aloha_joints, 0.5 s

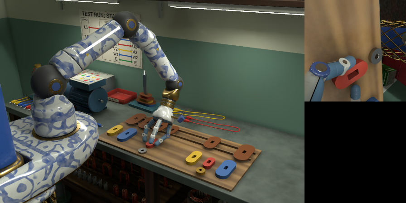R joints 13 59 -10 91 -5 65 -158, 380 -179 29, -60 -1 -80, -62 64 45, 80, tips 0 -8 147, 71 41 147, -47 28 146. Torso joints 587. Base. Camera -528 -857 693, 73 55 -39, 59 -81 -3
[0.234, 1.032, -0.174, 1.589, -0.089, 1.127, -2.760, 0.57, 0.000, -0.008, 0.147, 0.071, 0.041, 0.147, -0.047, 0.028, 0.146, 0.587, 0.000, 0.000, 0.000]

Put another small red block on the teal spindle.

[0.234, 1.032, -0.174, 1.588, -0.089, 1.127, -2.761, 0.51, 0.000, -0.007, 0.146, 0.071, 0.040, 0.147, -0.035, 0.020, 0.148, 0.587, 0.000, 0.000, 0.000]
